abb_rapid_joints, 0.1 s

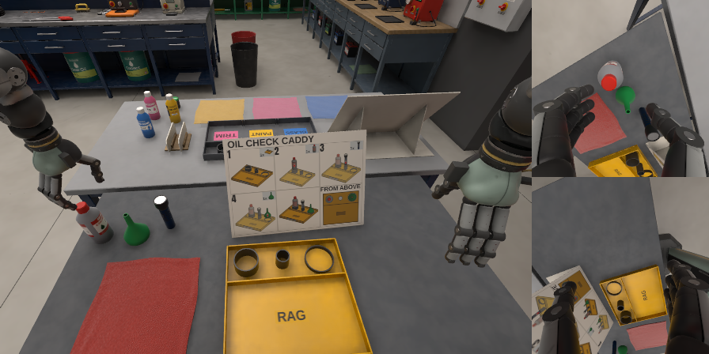R joints 146 47 -138 117 -72 30 -28, 462 -303 292, -1 0 -100, -100 6 1, 126, tips 0 -75 145, 23 74 147, 0 74 147, -23 74 147. L joints 115 61 -121 74 -83 15 -102, 545 531 201, 2 -2 -100, 93 -37 3, 76, tips 0 47 145, 23 -46 147, 0 -46 147, -23 -46 147. Torso joints 796. Base. Camera 137 9 678, 72 8 -69, 11 -99 0
T_ROB_R: MoveAbsJ [145.7,47.2,-138.3,117.3,-72.1,29.8,-27.6], vmax, fine, tool0;
T_ROB_R: g_MoveTo 126.1;
T_ROB_R: Set_thumb [0.0,-75.3,145.1];
T_ROB_R: Set_index [23.0,73.6,146.7];
T_ROB_R: Set_middle [0.0,73.6,146.7];
T_ROB_R: Set_ring [-23.0,73.6,146.7];
T_ROB_L: MoveAbsJ [115.4,61.4,-121.3,73.6,-83.3,14.7,-101.5], vmax, fine, tool0;
T_ROB_L: g_MoveTo 75.6;
T_ROB_L: Set_thumb [0.0,47.5,145.1];
T_ROB_L: Set_index [23.0,-45.8,146.8];
T_ROB_L: Set_middle [0.0,-45.8,146.8];
T_ROB_L: Set_ring [-23.0,-45.8,146.8];
Set_torso [795.9];
Set_base [0.0,0.0,0.0];

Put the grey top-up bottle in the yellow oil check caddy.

T_ROB_R: MoveAbsJ [146.3,47.7,-139.1,117.0,-72.3,29.8,-31.6], vmax, fine, tool0;
T_ROB_L: MoveAbsJ [117.9,62.0,-128.2,72.7,-80.4,16.6,-103.4], vmax, fine, tool0;
T_ROB_L: g_MoveTo 76.4;
T_ROB_L: Set_thumb [0.0,48.3,144.8];
T_ROB_L: Set_index [23.0,-46.6,146.8];
T_ROB_L: Set_middle [0.0,-46.6,146.8];
T_ROB_L: Set_ring [-23.0,-46.6,146.8];
Set_base [0.2,-0.1,0.0];
